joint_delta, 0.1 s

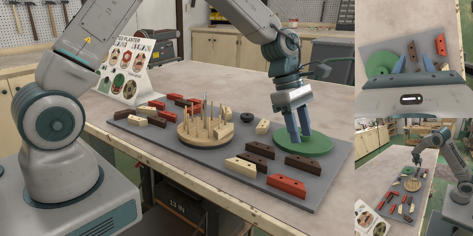R joints 4 36 -23 98 -12 40 -103, 554 -271 104, -1 -38 -92, -100 0 1, 46. Torso joints 598. Base. Camera -54 -531 426, 58 70 -41, 76 -65 -4

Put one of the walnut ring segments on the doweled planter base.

R534506516508500446421500 T499
